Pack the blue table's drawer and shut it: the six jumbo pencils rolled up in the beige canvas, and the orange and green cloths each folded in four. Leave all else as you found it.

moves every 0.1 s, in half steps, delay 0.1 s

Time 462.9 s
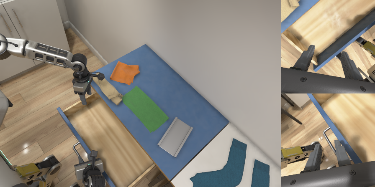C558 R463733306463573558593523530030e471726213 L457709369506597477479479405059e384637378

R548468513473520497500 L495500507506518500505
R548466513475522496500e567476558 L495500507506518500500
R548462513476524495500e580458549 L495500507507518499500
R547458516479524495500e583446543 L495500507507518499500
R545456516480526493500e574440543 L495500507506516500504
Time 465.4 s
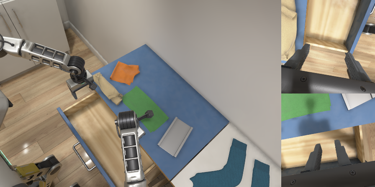C558 R517702326519597518568500426030e515674250 L452709377500600500424500435080e383634378

E500564
E500567
E500548
hold
hold
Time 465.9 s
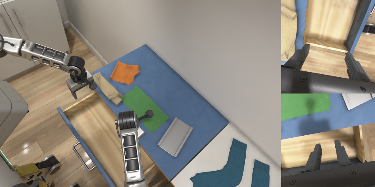C558 R517702326519597518568500426030e515674250 L452709377500600500424500435080e383634378

hold
hold
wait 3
B503500500
B505500500
L501502501 B505500500
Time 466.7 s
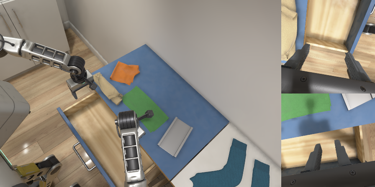C558 R517702327519597518568500426030e515674250 L453709377500600500424500435080e383634379

hold
B501500500
B502500500
B503500500
B504500500
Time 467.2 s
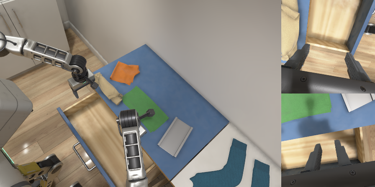C558 R518702328519597518568500426030e516674251 L454709378500600500424500435080e384634380

B505500500
B506500500
B507500500
B507500500
B508500500
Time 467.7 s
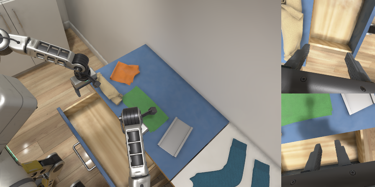C558 R521702331519597518568500426030e519674254 L456709381500600500424500435080e387634382

B509500500
B509500500
B510500500
B510500500
B510500500
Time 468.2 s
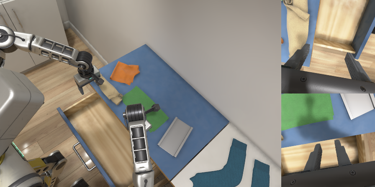C558 R524702335519597518568500426030e522674258 L460709385500600500424500435080e390634386

B510500500
B511500500
B511500500
B510500500
B510500500
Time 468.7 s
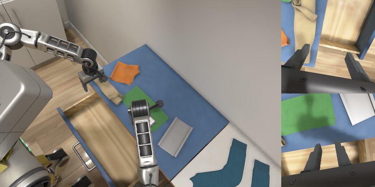C558 R528702339519597518568500426030e525674261 L463709389500600500424500435080e393634390

B510500500
B509500500
B508500500
B508500500
B507500500
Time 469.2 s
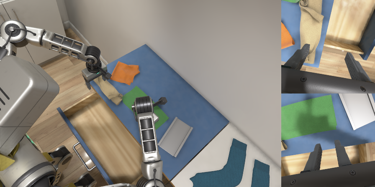C558 R532702343519597518568500426030e529674266 L467709393500600500424500435080e398634394

B506500500
B506500500
B505500500
B504500500
B503500500
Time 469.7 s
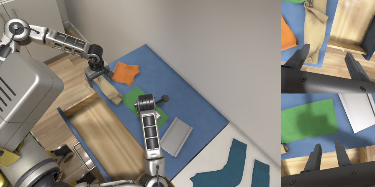C558 R534702345519597518568500426030e531674268 L469709395500600500424500435080e400634396

hold
hold
hold
B501500500
hold
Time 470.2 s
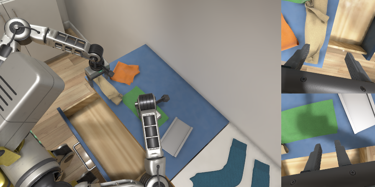C558 R534702345519597518568500426030e532674268 L469709395500600500424500435080e400634397

B502500500
B502500500
B503500500
B503500500
B503500500
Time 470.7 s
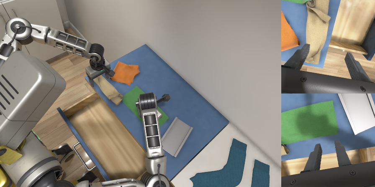C558 R535702346519597518568500426030e533674269 L470709396500600500424500435080e401634398

B504500500
B504500500
B504500500
B505500500
B505500500
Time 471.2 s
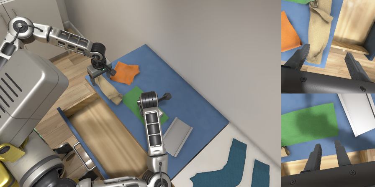C558 R536702348519596518568500426030e534674271 L472709398500600500424500435080e402634399

B505500500
B505500500
B505500500
B505500500
B505500500
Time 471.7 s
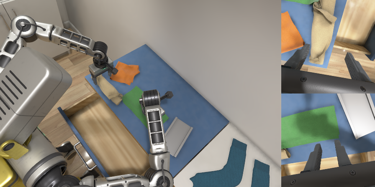C558 R538702350519597518568500426030e536674273 L474709400500600500424500435080e404634401

B506500500
B506500500
B505500500
B504500500
B504500500
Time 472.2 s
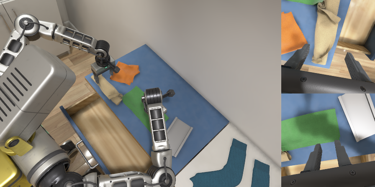C558 R540702352519597518568500426030e538674275 L476709402500600500424500435080e406634403

B504500500
B504500500
B504500500
B503500500
B503500500
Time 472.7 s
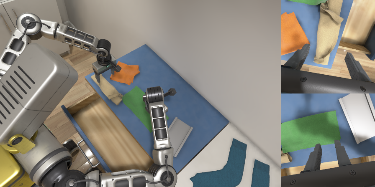C558 R542702354519597518568500426030e539674277 L477709404500600500424500435080e408634405

hold
B502500500
hold
hold
hold
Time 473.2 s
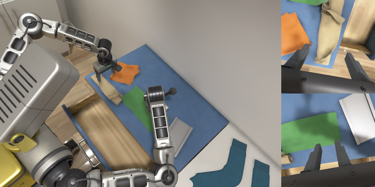C558 R542702354519597518568500426030e540674277 L478709404500600500424500435080e408634406

hold
L499506501496500496500
L498514504489500491505
L497524506482500486500
L498530507477500481506
L498532507474500478500
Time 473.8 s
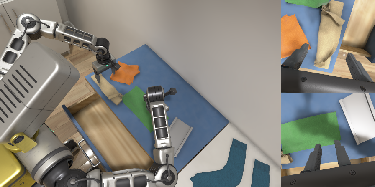C558 R542702354519597518568500426030e540674277 L477713405508599490424500435088e402641410

L497532508474500478503
L495532507474502478500
L495530507474502478503
L497530506475500479500
L498534504477500481500
